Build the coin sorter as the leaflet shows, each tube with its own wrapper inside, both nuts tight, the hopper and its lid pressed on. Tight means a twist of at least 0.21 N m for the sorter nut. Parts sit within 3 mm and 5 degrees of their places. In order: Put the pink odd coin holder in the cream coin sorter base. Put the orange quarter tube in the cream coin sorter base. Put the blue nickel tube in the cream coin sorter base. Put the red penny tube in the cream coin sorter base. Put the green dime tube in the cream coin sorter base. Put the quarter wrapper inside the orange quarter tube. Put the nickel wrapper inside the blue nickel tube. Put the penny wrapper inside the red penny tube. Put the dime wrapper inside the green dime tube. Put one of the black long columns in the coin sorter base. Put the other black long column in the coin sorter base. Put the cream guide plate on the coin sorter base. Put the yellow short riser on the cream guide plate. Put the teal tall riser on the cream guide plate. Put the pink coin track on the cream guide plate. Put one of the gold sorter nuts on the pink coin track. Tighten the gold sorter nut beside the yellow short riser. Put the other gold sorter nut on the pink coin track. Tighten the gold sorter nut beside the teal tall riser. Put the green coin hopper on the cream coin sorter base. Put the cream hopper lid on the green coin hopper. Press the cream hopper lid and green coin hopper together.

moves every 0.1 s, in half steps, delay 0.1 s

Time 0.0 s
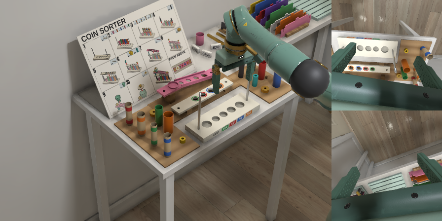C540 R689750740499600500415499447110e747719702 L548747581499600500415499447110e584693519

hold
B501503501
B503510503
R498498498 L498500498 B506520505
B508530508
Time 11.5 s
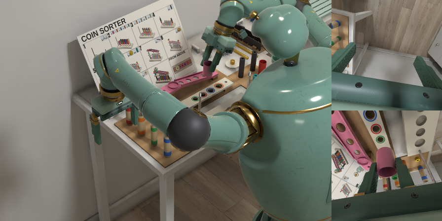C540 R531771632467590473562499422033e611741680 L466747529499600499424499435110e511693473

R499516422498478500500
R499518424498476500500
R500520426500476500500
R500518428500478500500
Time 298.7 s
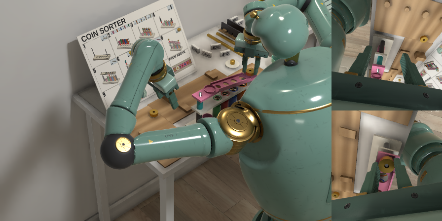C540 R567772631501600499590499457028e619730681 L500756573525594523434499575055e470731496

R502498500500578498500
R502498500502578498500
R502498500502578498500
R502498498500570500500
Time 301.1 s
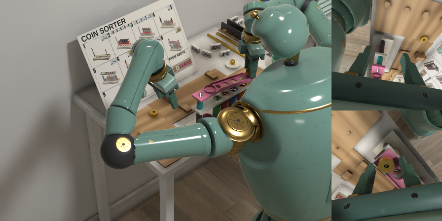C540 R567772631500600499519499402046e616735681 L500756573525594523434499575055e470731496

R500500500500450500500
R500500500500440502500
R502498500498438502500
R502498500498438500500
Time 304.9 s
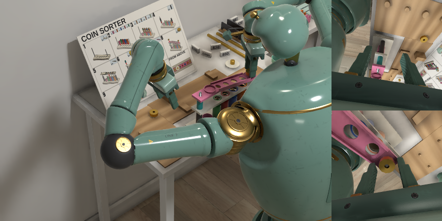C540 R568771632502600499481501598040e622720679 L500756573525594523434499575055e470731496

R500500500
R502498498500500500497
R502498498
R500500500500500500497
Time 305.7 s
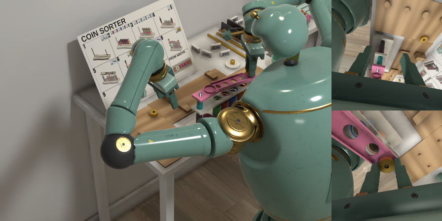C540 R567772632502600499481501598028e622720679 L500756573525594523434499575055e470731496

hold
hold
hold
hold
R500498500
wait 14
R502498500500508500500
R502498500502536500500
R502498500502564500500
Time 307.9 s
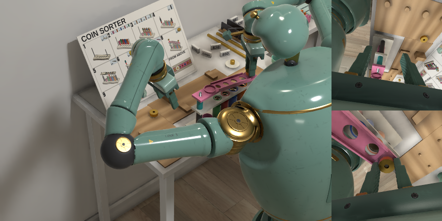C540 R567772632502600499483501599028e622721679 L500756573525594523434499575055e470731496

R502498500500576500500
R500498500500580498500
R502498500502580498500
R500498498502578500500
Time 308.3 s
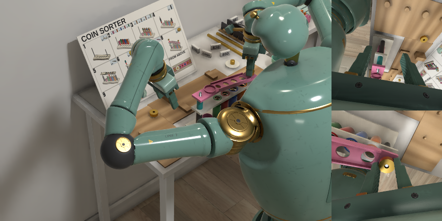C540 R568772632502600499528501596028e621723680 L500756573525594523434499575055e470731496

R500498498502578500500
R502498498500578500500
R502498500500578498500
R502498500500578498500
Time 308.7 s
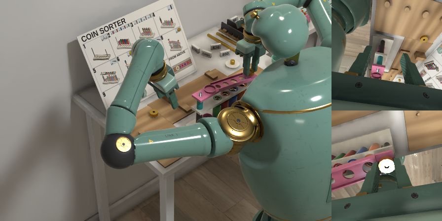C540 R568772631501600498578500563028e621725680 L500756573525594523434499575055e470731496

R502498498502578500500
R502498498502578498500
R500498498500580498500
R500498500500580500500
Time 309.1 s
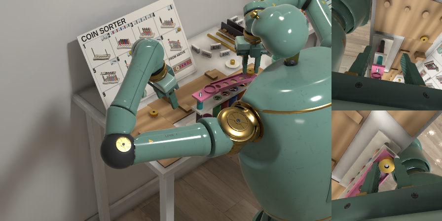C540 R568772631501600498600499501028e619728681 L500756573525594523434499575055e470731496

R500498500502578500500
R500498500500578498500
R500498500500578498500
R502498498500578500500
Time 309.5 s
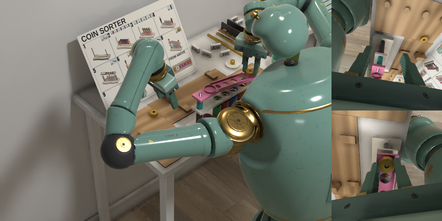C540 R567772631501600498583498444028e618731681 L500756573525594523434499575055e470731496

R500498498502578500500
R500498498502578498500
R500498500500572498500
R500498500500542500500
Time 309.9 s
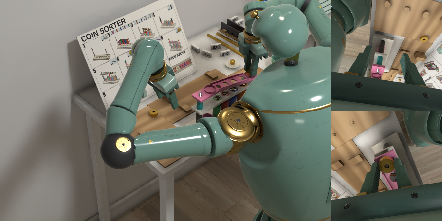C540 R567772631501600499537499407028e617734681 L500756573525594523434499575055e470731496

hold
hold
R500500500500500500518
hold
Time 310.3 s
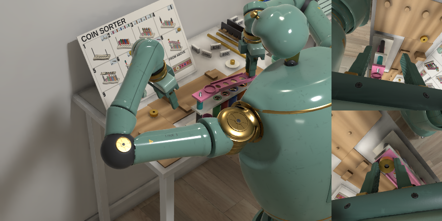C540 R567772631500600499519499402028e616735681 L500756573525594523434499575055e470731496

hold
hold
hold
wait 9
R502498498500494500500
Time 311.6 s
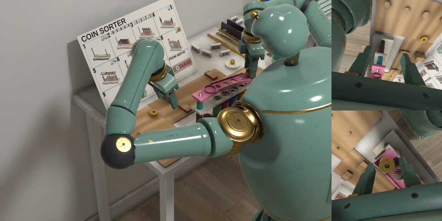C540 R567772631500600499519499402046e616735681 L500756573525594523434499575055e470731496

R502498498500472500500
R500498500500450500500
R500500500500440502500
R502500500498440502500
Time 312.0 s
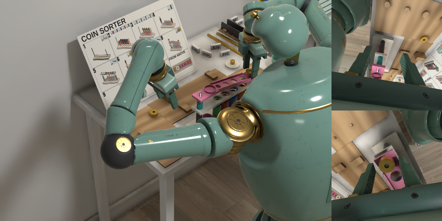C540 R567772631501600499544499410046e617734681 L500756573525594523434499575055e470731496

R502498500498440500500
R500498498500440500500
R500498498500438502500
R500500498500438502500
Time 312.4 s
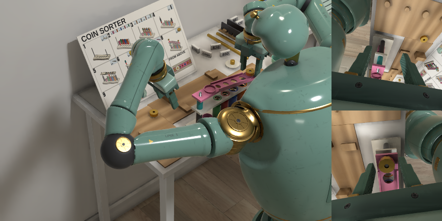C540 R567772631501600499580499440046e618731681 L500756573525594523434499575055e470731496

R502500500500440500500
R500498500500440500500
R500498500498440500500
R500498500498440502500
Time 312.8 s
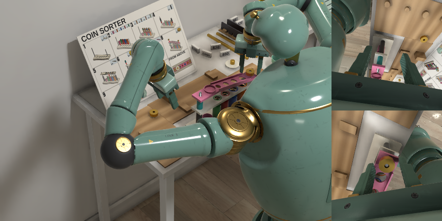C540 R567772631501600499597499476046e619729681 L500756573525594523434499575055e470731496

R502500500500440502500
R502500498500440500500
R502500498500438500500
R502500498500440500500
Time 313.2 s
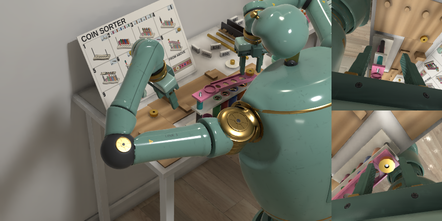C540 R568772631501600498596499528045e620727680 L500756573525594523434499575055e470731496

R502500498498440500500
R502500498498438500500
R500498500500438502500
R500498500500440502500
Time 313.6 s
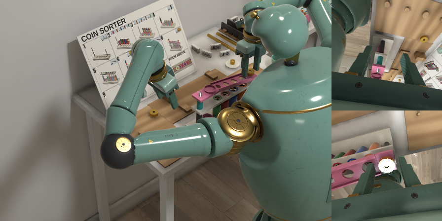C540 R568772631502600498577500564046e621725680 L500756573525594523434499575055e470731496

R502498498498440500500
R502500498498440500500
R500500500500440502500
R500498500500440502500
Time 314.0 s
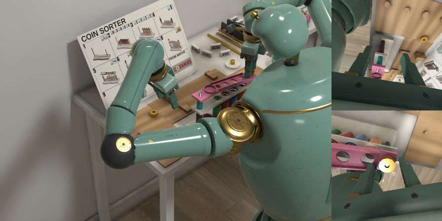C540 R568772631502600498541501591046e621723680 L500756573525594523434499575055e470731496

R502498500500440500500
R502500500500438500500
R500500500498444500500
R500498498498468500500
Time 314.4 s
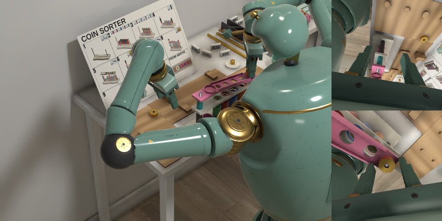C540 R568772632502600499495501600046e621721679 L500756573525594523434499575055e470731496

hold
hold
hold
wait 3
R500500500500500500497
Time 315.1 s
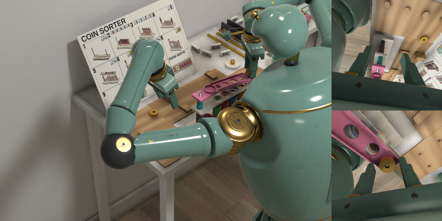C540 R567772632502600498481502598046e621720679 L500756573525594523434499575055e470731496

hold
R502498500500500500497
R502498500
R500500500500500502497
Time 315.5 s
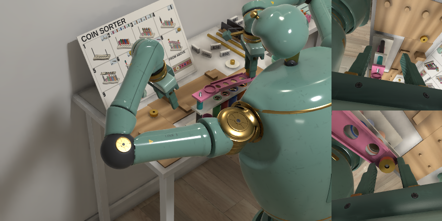C540 R567772632502600498481502598040e622721679 L500756573525594523434499575055e470731496

R500500500
R502498500500500500497
hold
R500500498502500500497
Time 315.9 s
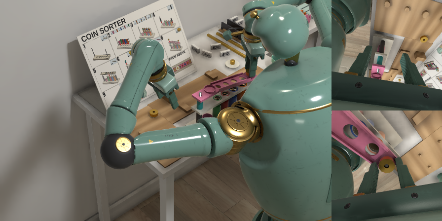C540 R568772632502600498481502598034e622721679 L500756573525594523434499575055e470731496

hold
R502500500500500500497
R502498500
R502498500500500500497
